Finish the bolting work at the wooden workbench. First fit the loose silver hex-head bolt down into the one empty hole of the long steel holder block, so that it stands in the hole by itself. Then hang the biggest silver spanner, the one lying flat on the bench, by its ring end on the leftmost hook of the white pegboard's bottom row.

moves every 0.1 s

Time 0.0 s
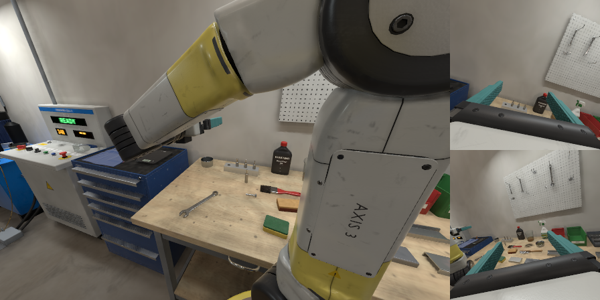C522 R658524232489507599599503511110e580516145 L478524378537507593593490464110e526486279

R498499500 L498500500500500500496
L503507503498502504500
L511517506495505510492
L517523508493507514500
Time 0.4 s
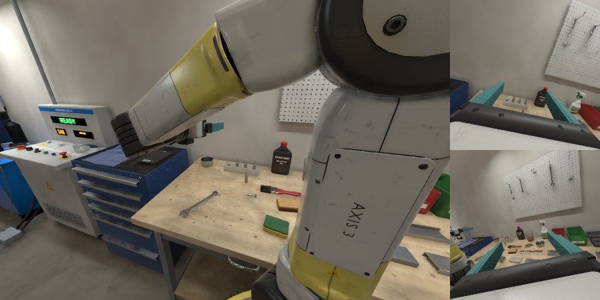C522 R658524232489507599599503511110e580516145 L482528380540515590592497460102e525486279

L518524509493507515496
L517524509493507515500
L517524509493508515496
L517524508493508515500
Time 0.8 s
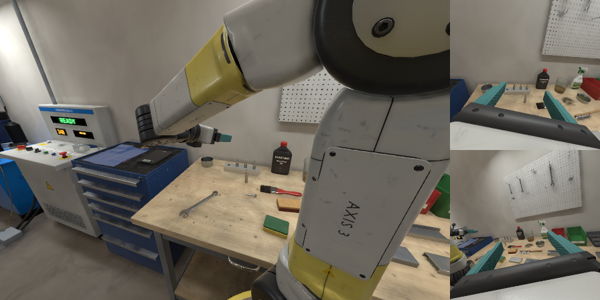C522 R658524232489507599599503511110e580516145 L490539384544534583585513449094e526486279

L516524508493507515497
L516523508493507515500
L516524508492507515496
L516524508492507515500
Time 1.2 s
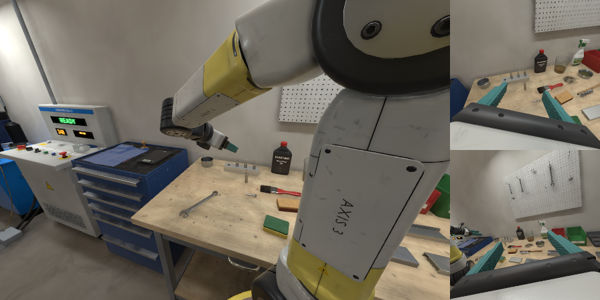C522 R658524232489507599599503511110e580516145 L498550387543553573574526438087e527486278

L515524508493507515496
L515524508493507515500
L516523508493507515496
L515523508493507515500
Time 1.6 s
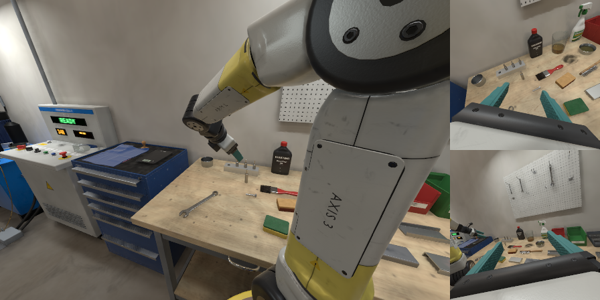C522 R658524232489507599599503511110e580516144 L505560391536569562560534427079e527486279

L514523508493507515496
L515523508493507515500
L515523507493507515496
L515522507493507515500
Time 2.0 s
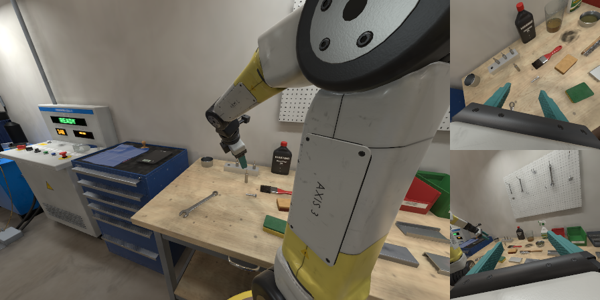C522 R658524232489507599599503511110e580516144 L512571394525582551542538418071e527486282

L514522508493507515496
L514522508493507515500
L514522508493507514496
L514522508493507515500
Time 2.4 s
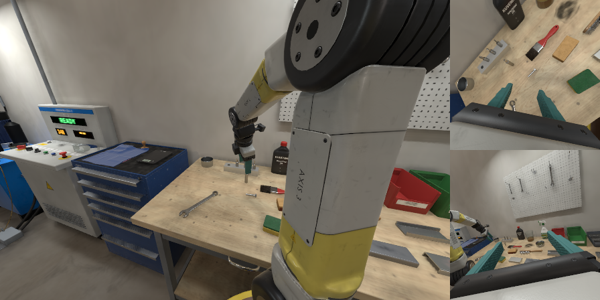C522 R657524232489507599599503511110e580516144 L519581398510591539524536410063e526486289

L513522508493507515496
L513521508493507515500
L514521508493507515496
L514521508493508515500
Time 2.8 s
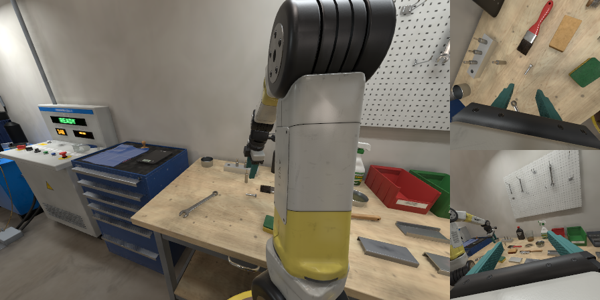C522 R657524232489507599599503511110e580516144 L526590401492595529506529405055e523488300

L513521508493508515496
L513520508493507515500
L513520508494507515497
L513520509494507515500e492519546
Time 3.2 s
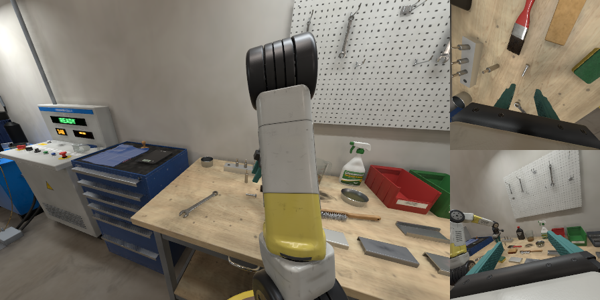C522 R657524232489507599599503511110e580516144 L532598404476595522491520402048e518493317

L514519509493507515496
L513520509493507515500
L514520509494508515500
L509525508495507513500
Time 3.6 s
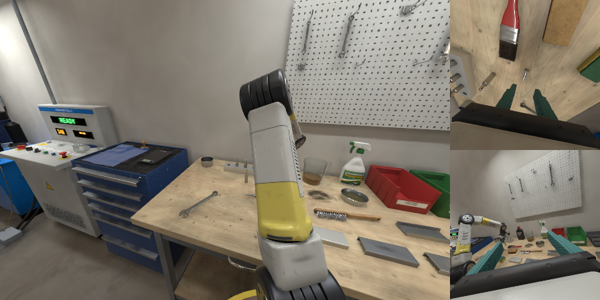C522 R657524232489507599599503511110e579516144 L539608409455588516476505403044e519503338

L502532507496505510500
L496535505
L492534503499501502497e499518520
L492524501500500500497
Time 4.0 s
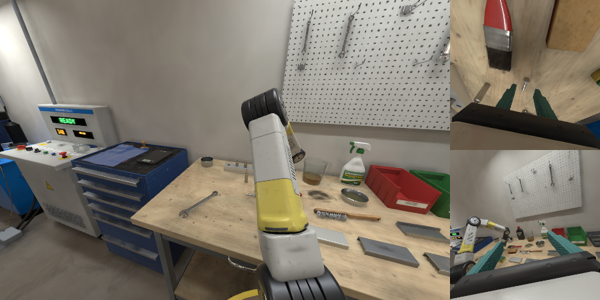C522 R657524232489507599599503511110e579516144 L537623411449585514473499404044e522513350

L496510500
L499501499
hold
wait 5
L499499499
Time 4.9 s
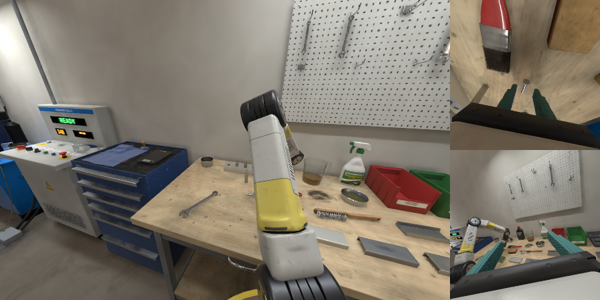C522 R657524232489507599599503511110e579516144 L537624411449585515473500404041e522514351

L498499499
hold
hold
L499501500
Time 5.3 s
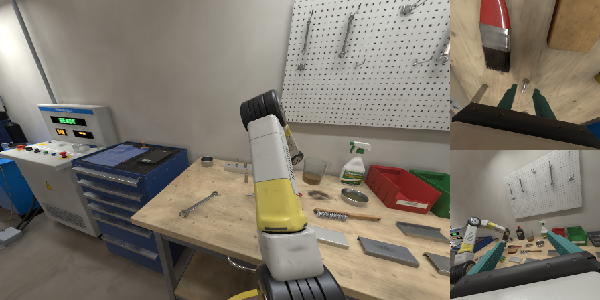C522 R657524232489507599599503511110e579516144 L536624411449585515473500404041e521514350

L498507500500502501500
L497513501500503501500
L496514501
L496512501
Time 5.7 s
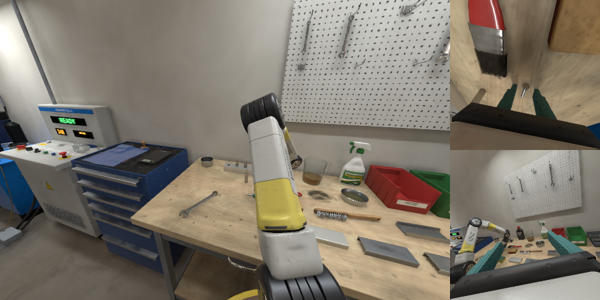C522 R657524232489507599599503511110e579516144 L536629411449585516470500404041e522516352

L497507500
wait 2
L499499500500500500460
hold
L500500499
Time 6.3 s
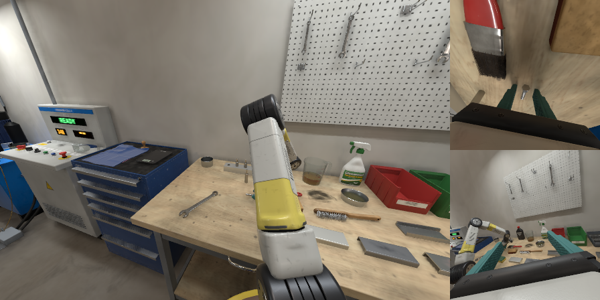C522 R657524232489507599599503511110e579516144 L535631412449584516470500405041e522517353

hold
hold
hold
hold
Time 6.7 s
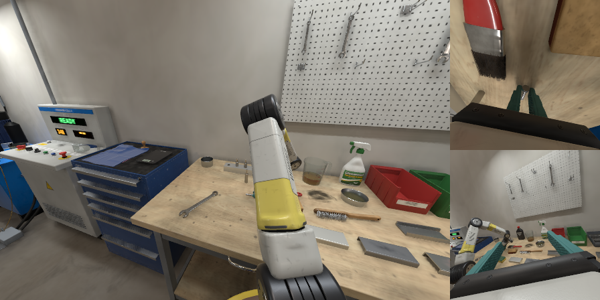C522 R657524232489507599599503511110e579516144 L535631412449584516470500405018e522517353

hold
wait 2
L498478501501499498500e494490489
L498457503502497495500e491479477
L497453505504494492500e490477473
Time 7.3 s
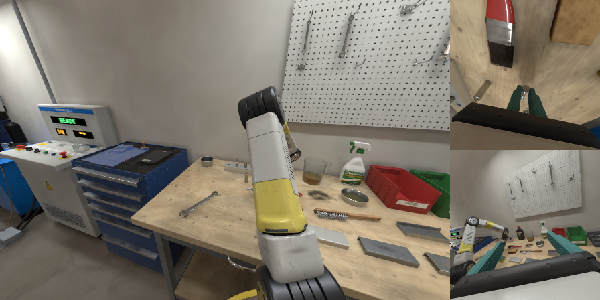C522 R657524232489507599599503511110e579516144 L535619413453587516473504404018e520512348

L497460507505491489500
L497464508505489487500
L497465509506489487500
L496468511506490487500
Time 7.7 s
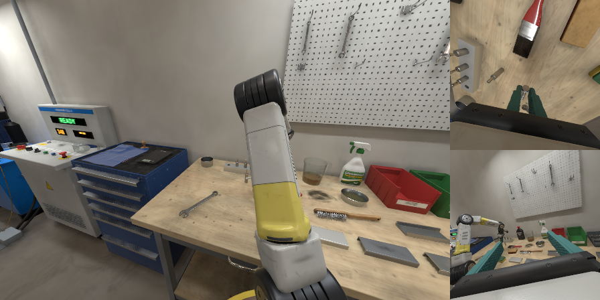C522 R657524232489507599599503511110e580516144 L534604417467593518491516402018e516503337

L494472513506490487500
L493478516506489487500
L492482518507489487500e489498493
L491487520507490487500
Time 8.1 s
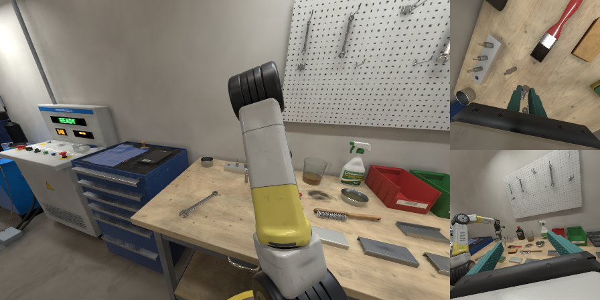C522 R657524232489507599599503511110e580516144 L531594424483596523511525404018e512501332

L489491522506490487500
L488495525506490487500
L488498526507490487500
L487500526507489487500
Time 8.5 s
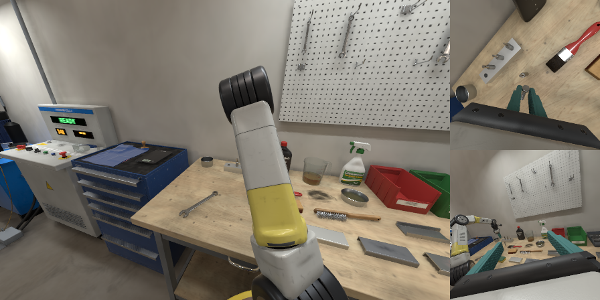C522 R657524232489507599599503511110e580516144 L527593434496596529528529408018e507502333

L487499526507489487500
L487499526507490487500e483510508
L486498527507490487500e482511508
L487498527507490487500e483511508
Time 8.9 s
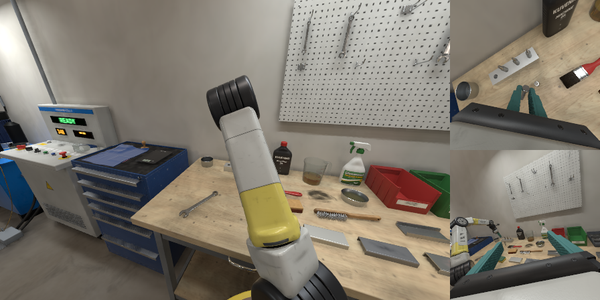C522 R657524232489507599599503511110e580516144 L521593447511591539551529419018e500507336

L487498526507490487500
L487498526507489487500
L487498527506489487500
L487498527506490487500
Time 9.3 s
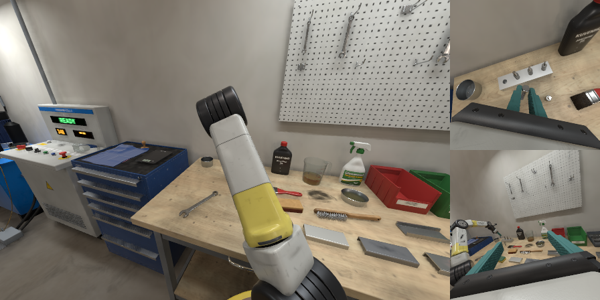C522 R657524232489507599599503511110e580516144 L516592459521584550569524431018e494512340

L486498526507490487500
L486497526507489487500
L486498526507489487500e483517508
L486500527507490487500e482520509
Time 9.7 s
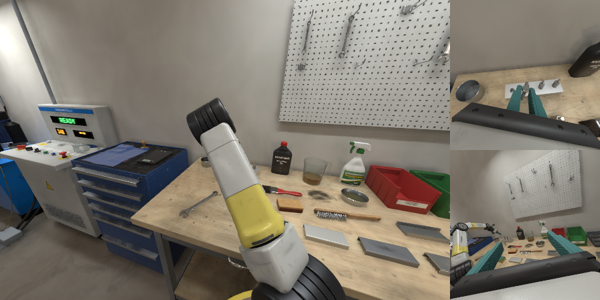C522 R657524232489507599599503511110e580516144 L510592471527574561583515445018e487519344

L486504527507490487500e483521510
L486514526507489487500e483525511
L486523525507489488500
L489527519506492490500
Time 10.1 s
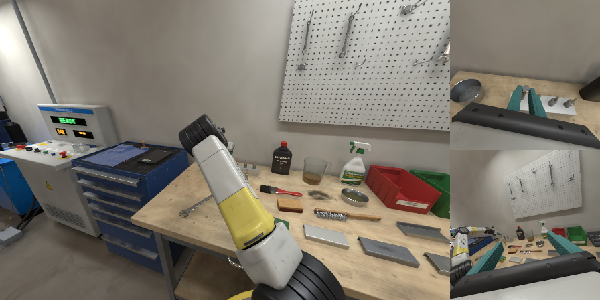C522 R657524232489507599599503511110e580516144 L504599483530562572592503460018e479530349

L492525513504495493500
L496514506
L499504501
hold
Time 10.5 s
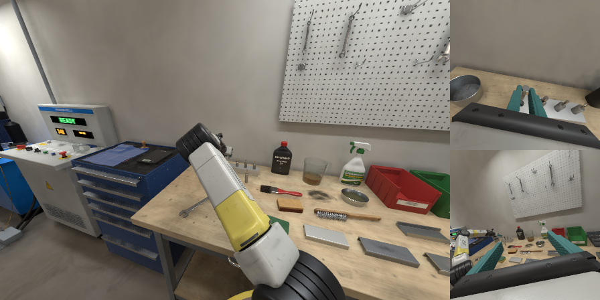C522 R658524232489507599599503511110e580516144 L503605486530559575593500463018e476537352

L499499498
hold
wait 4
L500498498
hold
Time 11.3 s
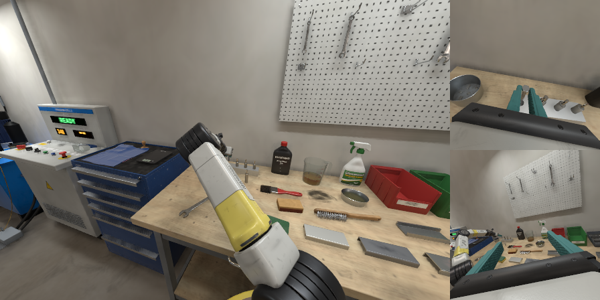C522 R657524232489507599599503511110e580516144 L503605485530559575593500463018e476536351

hold
hold
L500507499500499500500
L500515499
L500517499501499500500
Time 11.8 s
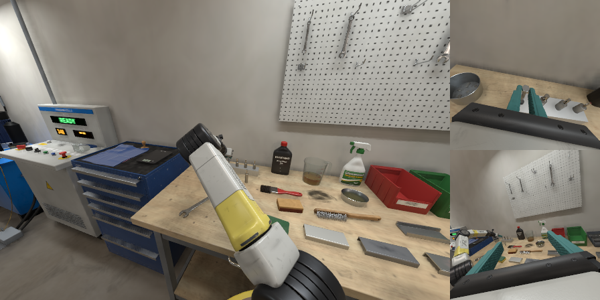C522 R658524232489507599599503511110e580516144 L503608485529560575593500464018e476538352

L499516499
L499515499
L499515499
L500512499
